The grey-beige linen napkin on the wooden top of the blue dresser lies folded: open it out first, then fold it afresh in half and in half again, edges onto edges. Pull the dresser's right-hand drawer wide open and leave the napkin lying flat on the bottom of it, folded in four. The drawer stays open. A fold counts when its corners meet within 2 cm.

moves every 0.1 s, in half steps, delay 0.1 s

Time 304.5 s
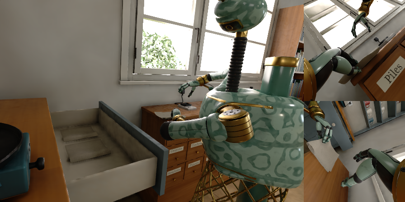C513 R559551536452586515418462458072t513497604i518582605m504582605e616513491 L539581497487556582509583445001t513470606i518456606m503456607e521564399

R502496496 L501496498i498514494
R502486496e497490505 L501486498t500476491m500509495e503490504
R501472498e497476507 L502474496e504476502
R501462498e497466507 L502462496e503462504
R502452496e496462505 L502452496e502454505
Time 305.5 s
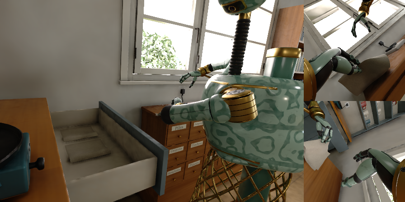C513 R559534536452586515418462458072t513497604i518582605m504582605e615497491 L538564497487556582508583445001t514471606i523459605m501457607e521548399

R501460498e497464507 L501460498e505462504
R502462496e497464507 L502462496e505462504
R502460496e497464505 L502460496e503460504
R502458496e497464505 L502458496e503460504
R502460496e497464507 L502458496e505460504
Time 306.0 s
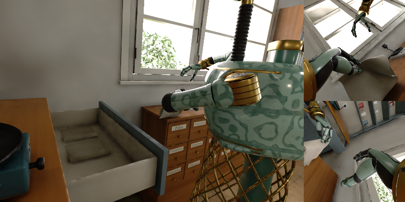C513 R559522536452586515418462458072t513497604i518582605m504582605e615486491 L538552497487556582508583445001t514471606i523459605m501457607e521537399

R502460496e497464507 L502460496e505460504
R502464496e497466507 L501466498e506464505
R502474496e498470508 L501476498e509472504
L502488496
hold
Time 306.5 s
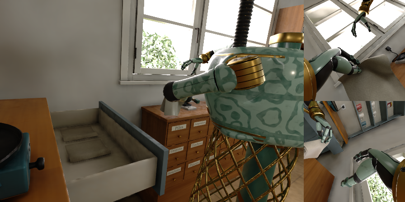C513 R559513536452586515418462458072t513497604i518582605m504582605e615475491 L538544497487556582509583445001t514471606i523459605m501457607e521527399

hold
hold
hold
hold
hold
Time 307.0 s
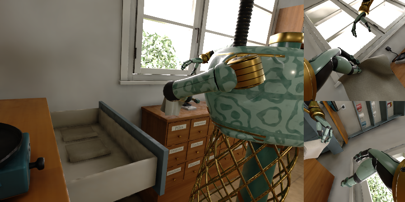C513 R559514536452586515418462458072t513497604i518582605m504582605e616475491 L538544497487556582509583445001t514471606i523459605m501457607e521527399

hold
hold
hold
hold
hold
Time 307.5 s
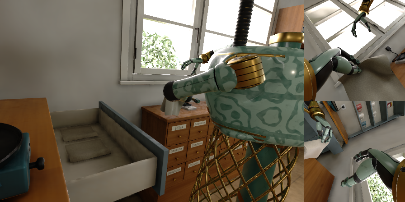C513 R559514536452586515418462458072t513497604i518582605m504582605e616475491 L538544497487556582509583445001t514471606i523459605m501457607e521527399

hold
hold
hold
hold
hold
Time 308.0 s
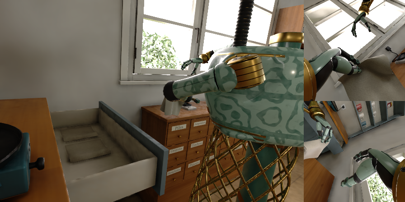C513 R559514536452586515418462458072t513497604i518582605m504582605e616475491 L538544497487556582509583445001t514471606i523459605m501457607e521527399

hold
hold
hold
hold
hold
